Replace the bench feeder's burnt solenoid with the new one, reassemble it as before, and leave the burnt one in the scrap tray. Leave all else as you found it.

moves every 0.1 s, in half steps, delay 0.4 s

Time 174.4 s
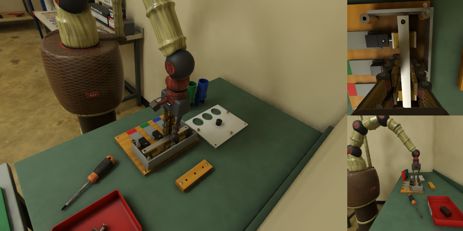C540 R511626375500600500565500424017e460478423

hold
R497496501
hold
hold
hold
hold
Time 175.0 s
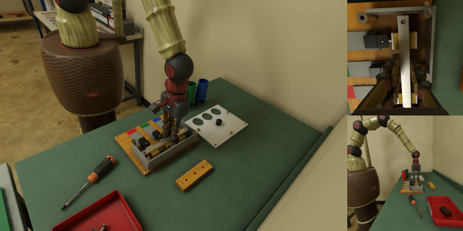C540 R511628375500600500565500424017e461480423

hold
hold
hold
R497498501500500500510
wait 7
R498478503
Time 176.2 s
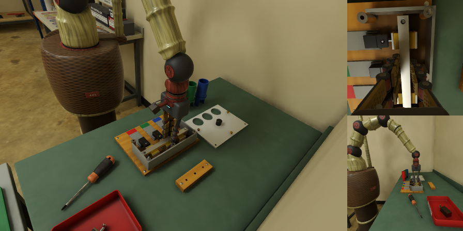C540 R511628375500600500565500424019e461480422

R498454503
R504436505498504499500
R510436511500510500516
R527454520500524500500
R547478530500540500500
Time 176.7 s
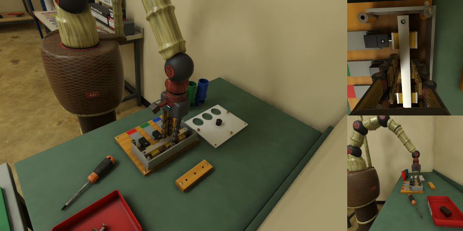C540 R511627375500600501565501424027e460479423

R567500543502556501500
R581508552502568501500
R585512557500572500500
R583512559498574499500
R583510559498574499500
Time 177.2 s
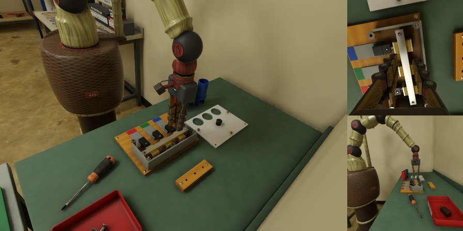C540 R517615379500600500550500413028e460473429

R585510557499574497500
R586512555499574497500
R586512555499572497500
R574510551501564498500
R561510542501554498500
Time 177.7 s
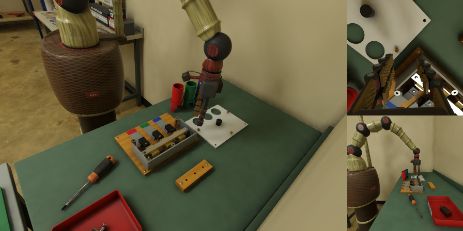C540 R541618395499600500485500401043e474480436

R538514527499536497500
R517518514499518497500
R504510505
R499502502501502498500
R497496501
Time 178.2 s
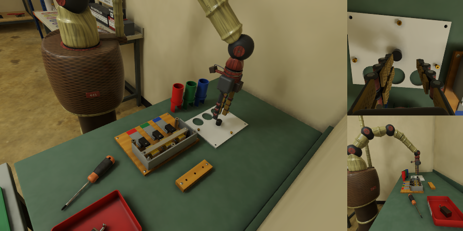C540 R563623408499600500429499429043e486490443

hold
hold
hold
R496508502
R496520502
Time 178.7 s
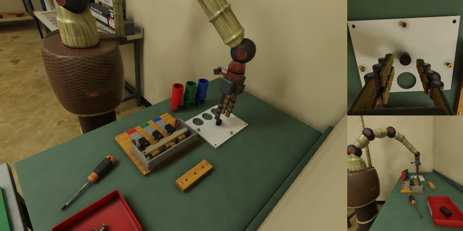C540 R566626410500600500424500435043e488493443

R496532502
R497538501498500499469
R496534500
R497520501
hold
hold
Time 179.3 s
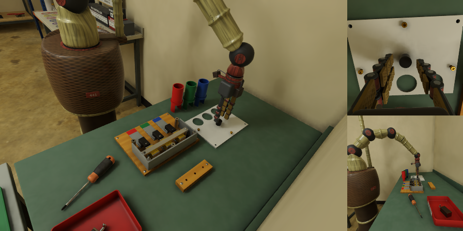C540 R566630410500600500424500435043e489496443

R497496501
hold
hold
hold
hold
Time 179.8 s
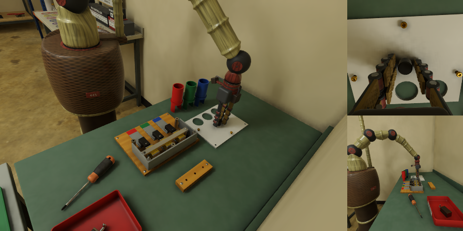C540 R566636410500600500424500435031e490499442

R497476501
R497450501
R498416499
R493396500
R483390494
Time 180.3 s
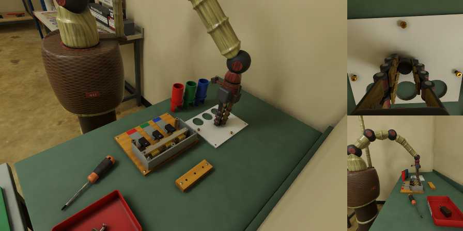C540 R566636410500600500424500435023e491500442

R467396485502500501500
R445414474
R427432465
R413452458
R407466456
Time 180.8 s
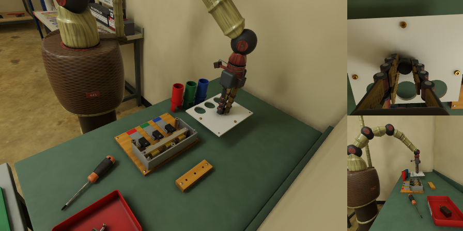C540 R564616410500600499424500435023e484486444

R402478456
R402480456
R402480456
R402480456
R403484454
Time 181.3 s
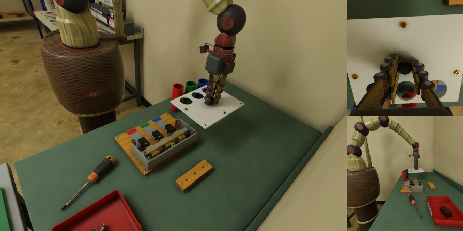C540 R544601400501600500424501435023e469470442

R403494454
R415514462
R430536469
R452560478
R470574488
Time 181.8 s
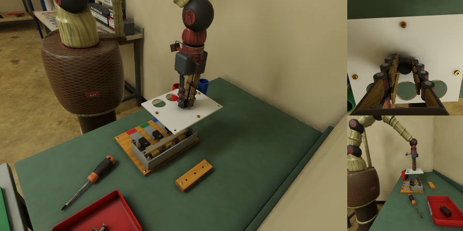C540 R518597387501600500424501435023e453461438

R484564495
R493542500
R496516502
hold
hold
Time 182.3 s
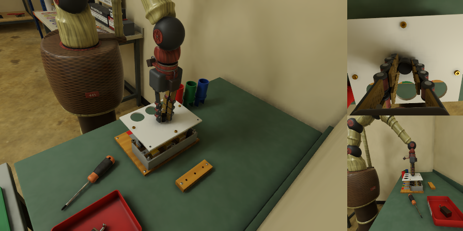C540 R502610379500600501424500435023e450465430

hold
hold
R500502500
R500506500
R497508501
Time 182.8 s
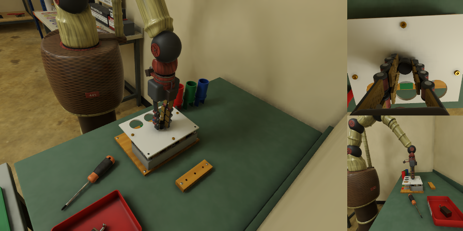C540 R501616379500600500424500435023e452468428

R497508501
R496508502
R499508502
R499506502
R497506501
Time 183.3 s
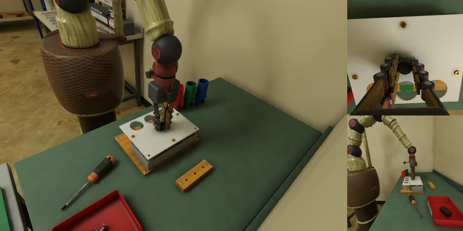C540 R502618379500600500424500435023e453470428

hold
R497498501
hold
hold
R497496501
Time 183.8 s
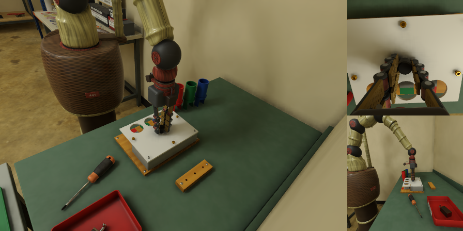C540 R502622379500600500424500435023e454472427

hold
hold
hold
R499498502500500500521
R499500502500498500500
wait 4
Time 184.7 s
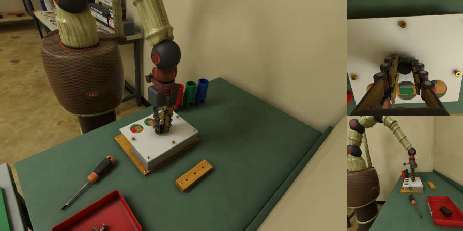C540 R501622379500600500424500435023e454472426

hold
hold
hold
hold
R497474501
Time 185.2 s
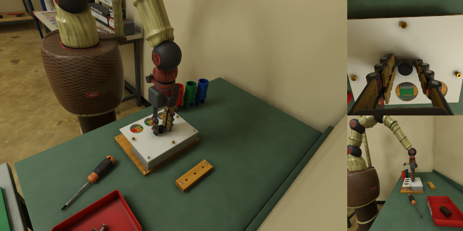C540 R502622379500600500424500435043e454472426

R497450501
R494424498499488497500
R487414499500474500471
R481426493502456501500
R476450489502438501500
R474474488502432501500
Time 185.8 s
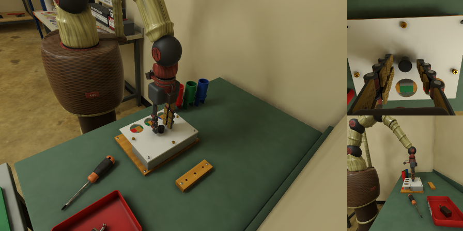C540 R502617379500600500424500435044e452469428

R474484485500430500500
R473488487500424500500
R468490487500418500500
R464496486500410500500
R465502484500404500500
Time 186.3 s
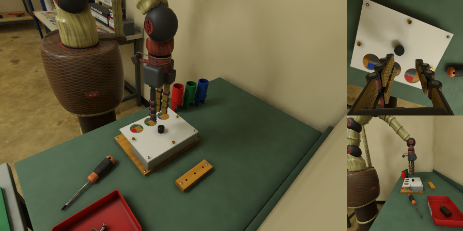C540 R497601377500600500461500408036e445460432

R465506484500402500500
R465510484500402500500
R465516484500408500500
R468522487500414500500
R470540488500418500500
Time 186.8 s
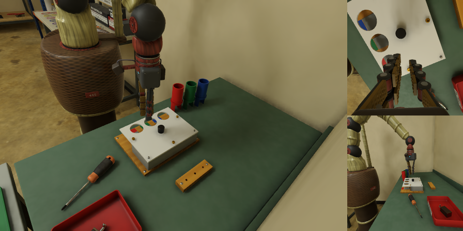C540 R489601372500600500540500408015e440459431

R472556489498424499500
R480564494498448499500
R489560498500476500500
R496542500
R497524501498500499492
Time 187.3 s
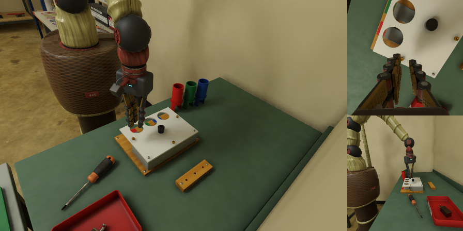C540 R480608368500600501595501470015e439462426

R496508502
hold
R497496501
hold
hold
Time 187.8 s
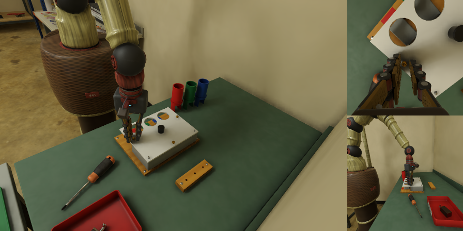C540 R478622366500600501600500494015e441470420

hold
hold
hold
R497498501500550500500
R497498501500600500500
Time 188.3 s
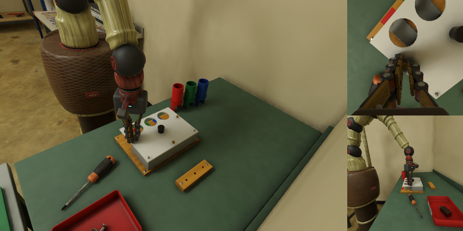C540 R478622367500600500600500494008e442470419

R497498501499616502500
R497498501499618502500
R497498501500618500500
R496498500500618500500
R496498502500618500500
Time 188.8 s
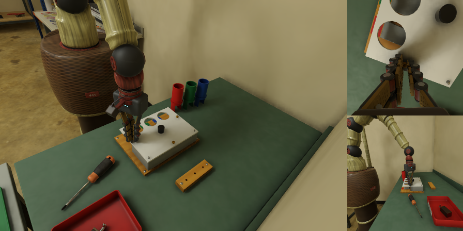C540 R478622366500600500586500448008e441470419

R496498502497618501500
R496498502499618502500
R496496502500618500500
R496496502500618500500
R496496502500618500500
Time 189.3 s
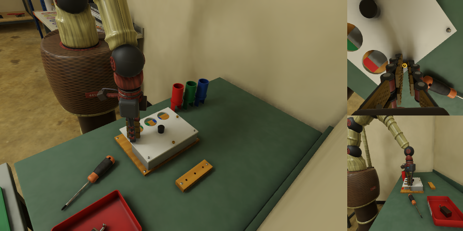C540 R478622366500600500491500400008e441470419

R496496502498618499500
R496496502498618499500
R496496502500618500500
R498496503500618500500
R498496503500618500500
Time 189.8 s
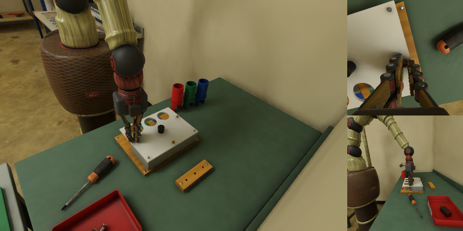C540 R477622366500600500406500465008e441470419

R498496503500618500500
R499496502500618500500
R499496502500618500500
R499496502500618500500
R499496502500618500500
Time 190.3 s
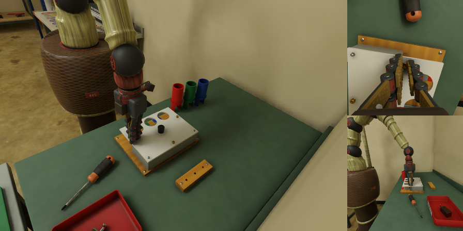C540 R477622367500600500428500569008e441470420

R499496502500618500500
R499496502499610502507
R497496501499568502500
R497496501500514500500
R496496502501452498500
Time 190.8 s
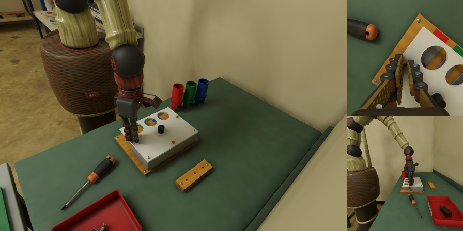C540 R478622367500600500531500595008e441470420

R496496502501404498500
R497496501500386500500
R497496501500384500500
R497496501500382500500
R496496500501382498500
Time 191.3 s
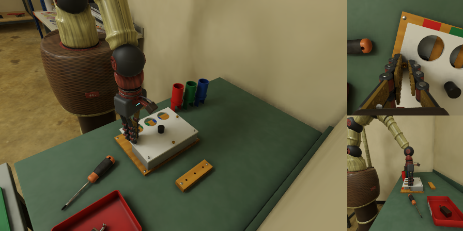C540 R478622367500600500545500589014e441470420

R496496500501382498500
R497496501500382500500
R497496501500382500500
R497496501501382498500
R497496501501384498500
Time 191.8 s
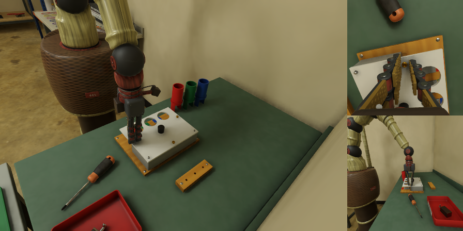C540 R477622367500600500440500580015e441470420

R497498501500384500500
R497498501500382500500
R497496501500382500500
R498496499500382500500
R500496500500382500500
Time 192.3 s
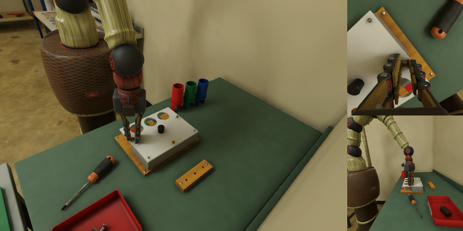C540 R477622367500600500402500481015e441470420

R499496502501382498500
R499496502501382498500
R497498501500382500500
R499498502500384500500
R499496502500384500500
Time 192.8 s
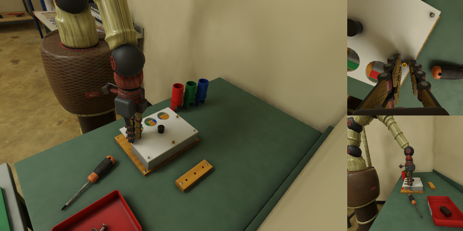C540 R478622366500600500475500403015e441470419

R499496502500382500500
R498496503501382498500
R498496503501382498500
R496498502500382500500
R496498502500392500492
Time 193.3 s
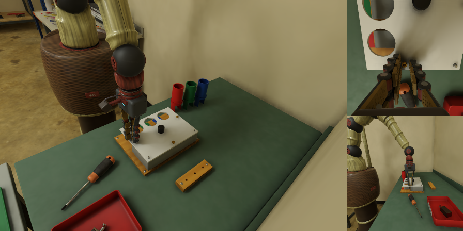C540 R478622366500600500576500435015e442470419

R496498502501432498500
R497498501501474498500
hold
hold
hold
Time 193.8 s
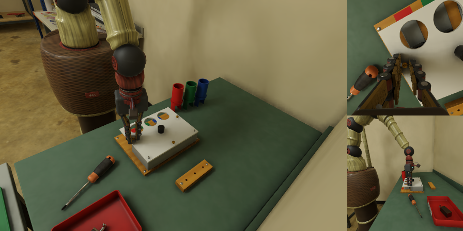C540 R478622367499600500595501532015e442470420

hold
hold
hold
R497496501498550499500
R497496501497600501500
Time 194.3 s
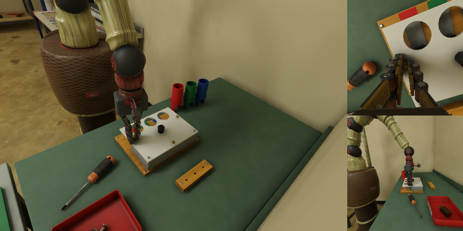C540 R478623367500600501593500537008e442470419

R497496501499616502500
R497496501500616500500
R497496501500618500500
R497496501500618500500
R497496501500618500500
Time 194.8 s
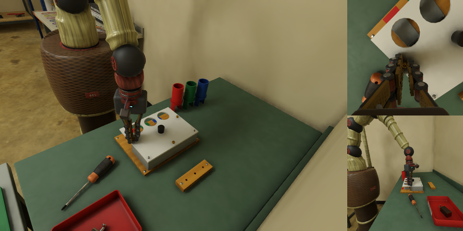C540 R478623367500600500600500490008e442470420

R496496500500618500500
R496496502500618500500
R496496502500618500500
R496496502500618500500
R496496502499618502500
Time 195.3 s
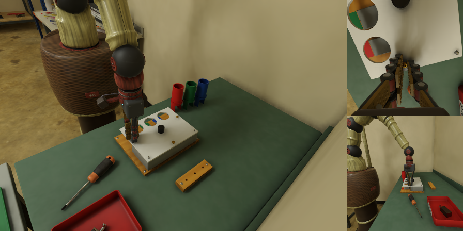C540 R478623366500600500535500406008e442470419

R496496502499618502500
R496496502500618500500
R496496502500618500500
R496496502500618500500
R496496502500618500500
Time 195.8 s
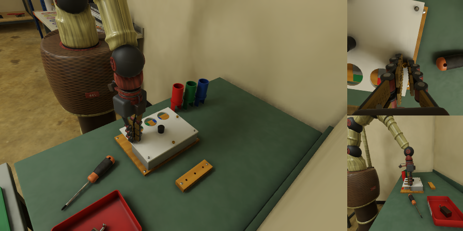C540 R478623366500600500431500428008e441470419

R498496503500618500500
R498496503498618499500
R498496503498618499500
R499496502500618500500
R499496502500618500500
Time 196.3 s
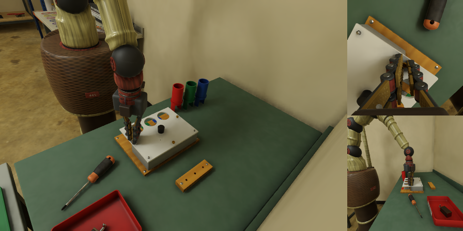C540 R477623367500600500405500531008e441470419

R499496502500618500500
R499496502500618500500
R499496502499618502500
R497496501499610502507
R497496501500568500500
